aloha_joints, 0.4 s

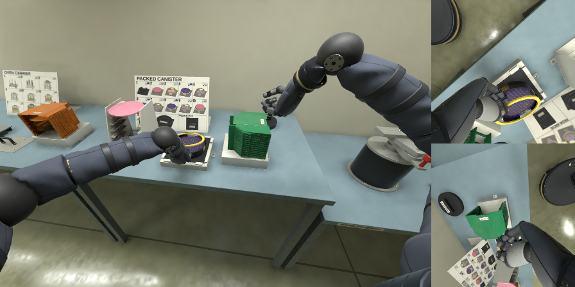R joints 93 71 -63 112 -95 83 26, 563 -328 321, 94 25 -25, -25 -6 -97, 5, tips 15 37 124, 24 57 126, 6 57 126, -10 40 66, -21 39 59. L joints 85 13 -92 81 -123 61 51, 680 -51 103, 87 -41 -28, 24 -13 96, 0, tips 14 -41 125, 23 -55 125, 6 -54 126, -10 -43 56, -22 -41 51. Torso joints 659. Base. Head -17 38. Camera 133 -26 533, 75 -23 -62, -29 -96 0
[1.487, 0.229, -1.611, 1.412, -2.141, 1.059, 0.891, 0.00, 0.014, -0.041, 0.125, 0.023, -0.055, 0.125, 0.006, -0.054, 0.126, -0.010, -0.043, 0.056, -0.022, -0.041, 0.051, 1.623, 1.240, -1.091, 1.952, -1.651, 1.455, 0.457, 0.05, 0.015, 0.037, 0.124, 0.024, 0.057, 0.126, 0.006, 0.057, 0.126, -0.010, 0.040, 0.066, -0.021, 0.039, 0.059, 0.659, 0.000, 0.000, 0.000, -0.298, 0.664]

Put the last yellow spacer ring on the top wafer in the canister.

[1.480, 0.177, -1.608, 1.302, -2.012, 1.118, 0.780, 0.00, 0.016, -0.059, 0.118, 0.022, -0.047, 0.122, 0.005, -0.045, 0.121, -0.011, -0.042, 0.056, -0.021, -0.041, 0.051, 1.622, 1.240, -1.092, 1.951, -1.651, 1.454, 0.457, 0.05, 0.015, 0.037, 0.124, 0.024, 0.056, 0.126, 0.006, 0.057, 0.126, -0.010, 0.040, 0.066, -0.021, 0.039, 0.058, 0.659, 0.000, 0.000, 0.000, -0.298, 0.664]
